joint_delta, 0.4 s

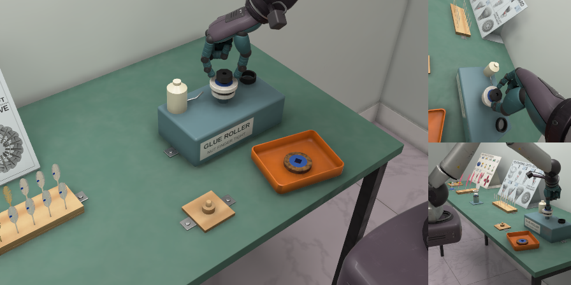R joints 20 40 22 87 29 38 -80, 614 61 146, 0 0 -100, 58 81 0, 23, tips 14 21 125, 18 72 126, 7 45 70, -10 42 61, -22 41 55. Torso joints 630. Camera -166 581 791, 63 -41 -66, -51 -86 4

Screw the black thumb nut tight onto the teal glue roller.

R500501500500500499500480t487515499i513485498m500500499r500500499l500500500
